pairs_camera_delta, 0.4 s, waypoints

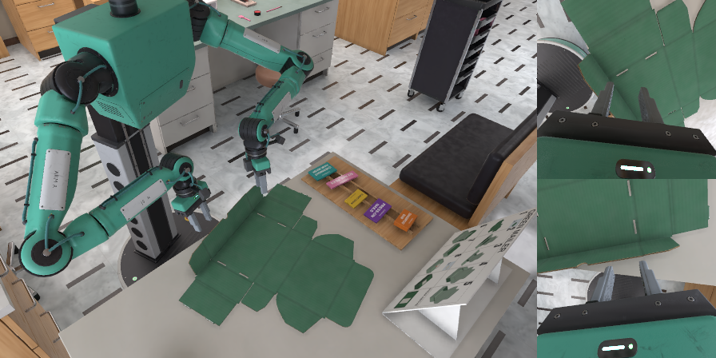R -200 131 1156, 25 79 56, -52 59 -62, 40. L -23 24 1270, 11 84 53, 35 47 -81, 40. Base. Camera 1014, 1 -72 -69

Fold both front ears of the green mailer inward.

R: position x=-32 y=+41 z=-36 rotation rx=+12.1 ry=+39.5 rz=+27.0 | L: position x=-25 y=-29 z=+33 rotation rx=-2.0 ry=-16.7 rz=-18.4
